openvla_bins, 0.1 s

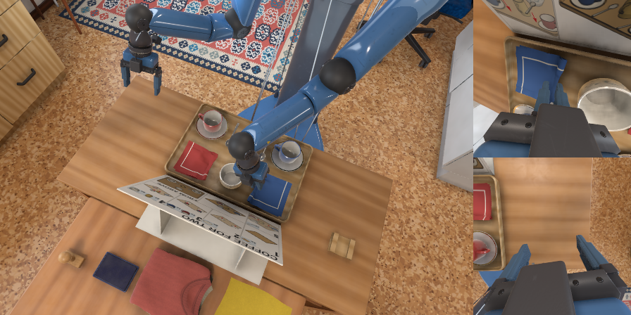R -316 -239 957, -20 67 72, -96 -27 -2, 94. L 67 87 935, 23 52 82, -88 -23 40, 14. Base. Camera 926, 7 -42 -91

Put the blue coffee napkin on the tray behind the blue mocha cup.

128 128 128 128 128 128 255 128 125 123 131 122 131 39 128 128 128
